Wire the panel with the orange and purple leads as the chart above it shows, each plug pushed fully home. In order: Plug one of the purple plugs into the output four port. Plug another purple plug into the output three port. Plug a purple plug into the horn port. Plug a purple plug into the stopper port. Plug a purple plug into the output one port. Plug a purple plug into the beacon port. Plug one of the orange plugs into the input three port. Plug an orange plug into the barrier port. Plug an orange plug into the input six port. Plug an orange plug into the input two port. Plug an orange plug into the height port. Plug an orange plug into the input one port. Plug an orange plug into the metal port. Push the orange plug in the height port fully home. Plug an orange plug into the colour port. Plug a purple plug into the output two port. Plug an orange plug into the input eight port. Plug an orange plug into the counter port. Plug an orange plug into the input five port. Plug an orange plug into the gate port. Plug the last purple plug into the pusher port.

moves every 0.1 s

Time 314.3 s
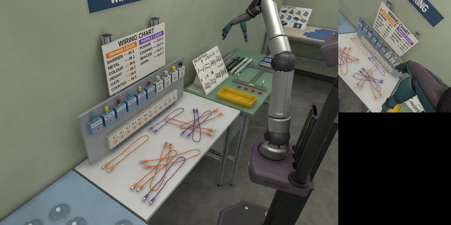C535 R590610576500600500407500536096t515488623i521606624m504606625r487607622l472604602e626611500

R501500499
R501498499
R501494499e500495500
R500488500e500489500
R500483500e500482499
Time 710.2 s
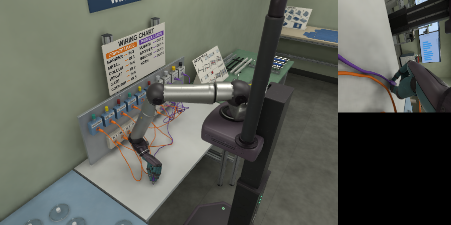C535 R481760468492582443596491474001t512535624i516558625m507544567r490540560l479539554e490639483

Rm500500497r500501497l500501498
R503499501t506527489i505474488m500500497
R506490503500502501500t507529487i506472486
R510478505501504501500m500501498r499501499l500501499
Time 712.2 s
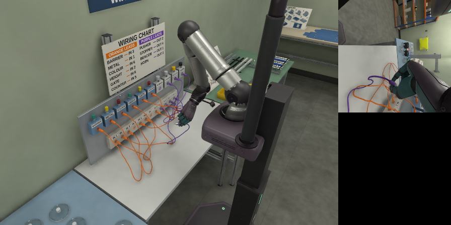C535 R519712529442580517482507402003t513534624i516558625m506545563r490543555l478542550e524586528

R519478564504529500500
R518478564504527499500
R515478564503526500500
R511478564503525499500e513490498
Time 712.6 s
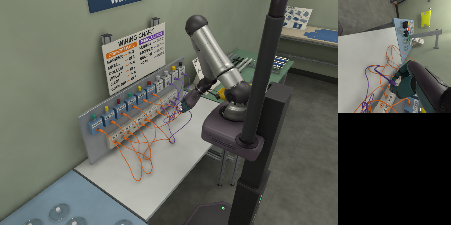C535 R524705552451579537451511413003t513534624i516558625m506545563r490543555l478542550e533581531

R503481566503523499500
R496485567503520499500t502515495i503484494
R487490565502515500500t502518494i504481493
R481494561502511500500t502521492i504479491
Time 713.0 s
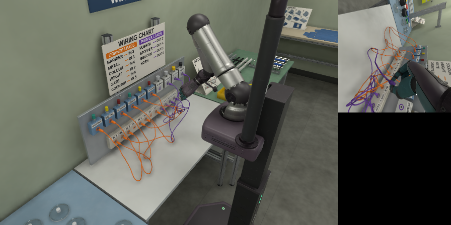C535 R523700575462579548434513426002t513534624i519558625m506545563r490543555l478542550e535580531

R477498551501507500500t502524491i503476489
R475501540501504500500t504526489i500474487
R473503530501502500500t508527488i499472485
R473504524501501500500t511527488
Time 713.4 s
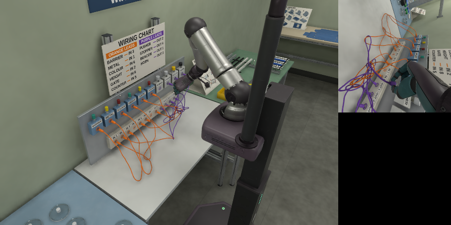C535 R514701590465579551430514430000t508536623i517557625m506545563r490543555l478542550e532584534

R472503522t511525490i504474487
R472503521t511523491i503476488
R471503522t510516495i502484493m500500499
R472503521t508513496i502487495
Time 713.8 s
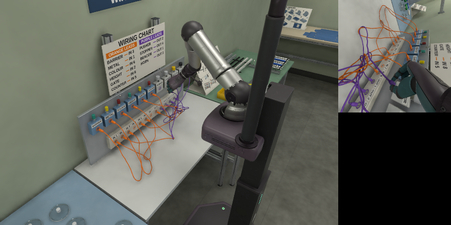C535 R504702597465579551430514430002t514535624i517558625m506545563r490543555l478542550e529589535

R477503518t505513496
R483503513t501513496
R490501508
R493500505
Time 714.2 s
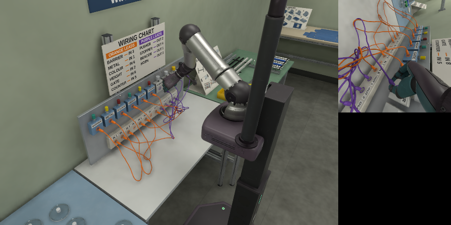C535 R497703602465579551430514430003t516534624i516558625m506545562r490543555l478542550e527593537

R496499503
R497500502
R499500502
Rt499514496m500500501
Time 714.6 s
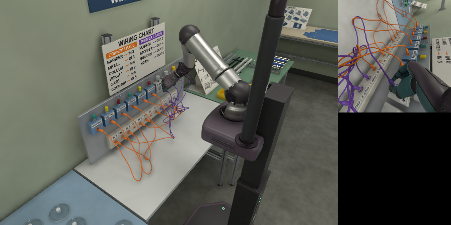C535 R496703603465578551430514430003t516534624i516558625m506545562r490543555l478542550e526593537

hold
hold
hold
R500499499
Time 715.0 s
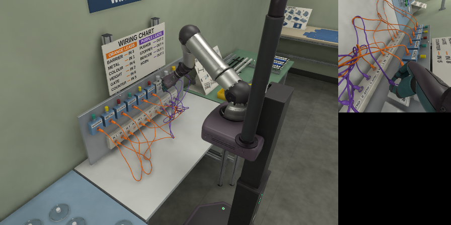C535 R496703603465578551430514430003t514534624i516558625m506545563r490543555l478542550e526593537

hold
hold
hold
hold
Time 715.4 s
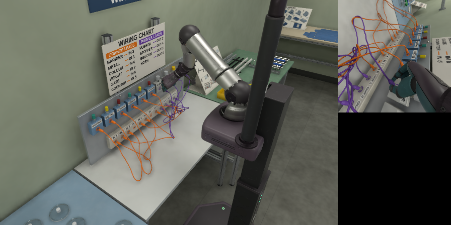C535 R496703603465578551430514430003t514534624i516558625m506545563r490543555l478542550e526593537

hold
hold
hold
hold
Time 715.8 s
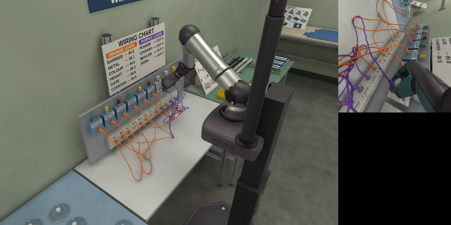C535 R496703603465578551430514430002t514534624i516558625m506545563r490543555l478542550e526593537

hold
Rt500513496
hold
hold
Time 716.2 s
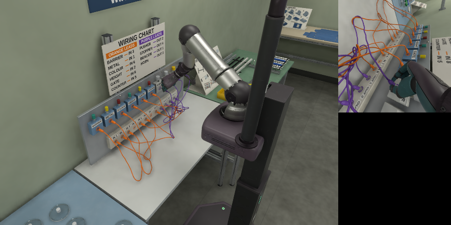C535 R496703603465578551430514430002t513535624i516558625m506545563r490543555l478542550e526593537

hold
hold
hold
hold
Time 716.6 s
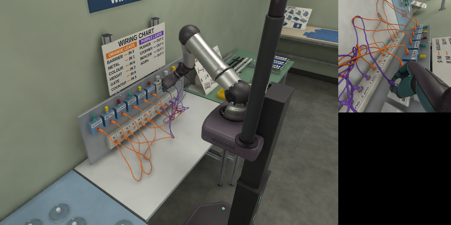C535 R496703603465578551430514430002t513535624i516558625m506545563r490543555l478542550e526593537

hold
hold
hold
hold
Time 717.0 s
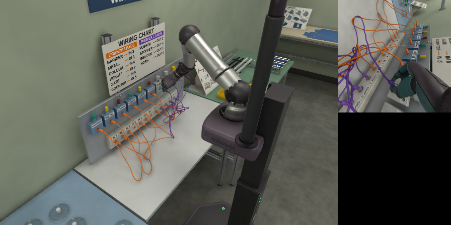C535 R496703603465578551430514430002t512535624i516558625m506545563r490543555l478542550e526593537

hold
hold
hold
hold
